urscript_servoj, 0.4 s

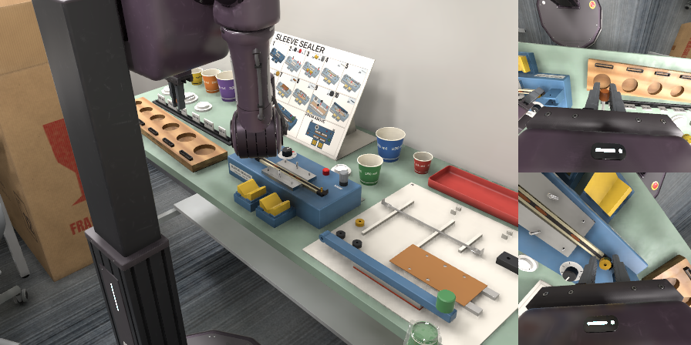R joints 3 -2 -46 84 -13 -87 15, 336 71 81, 0 0 -100, -69 72 0, 29. L joints 53 84 -91 133 -63 -28 129, 248 295 190, 0 0 -100, 5 100 0, 17. Torso joints 947. Base. Camera -479 -870 779, 56 65 -52, 73 -68 -6
servoj([0.0475, -0.0329, -0.8084, 1.4726, -0.2202, -1.5250, 0.2651]) # right
rq_move(188) # right
servoj([0.9208, 1.4645, -1.5885, 2.3184, -1.0912, -0.4818, 2.2503]) # left
rq_move(216) # left
set_torso([0.947])
set_base([0.000, 0.000, 0.0000])

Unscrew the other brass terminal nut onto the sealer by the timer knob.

servoj([0.0477, -0.0339, -0.8084, 1.4722, -0.2200, -1.5272, 0.2649]) # right
rq_move(255) # right
rq_move(255) # left
set_base([0.000, 0.000, 0.0001])
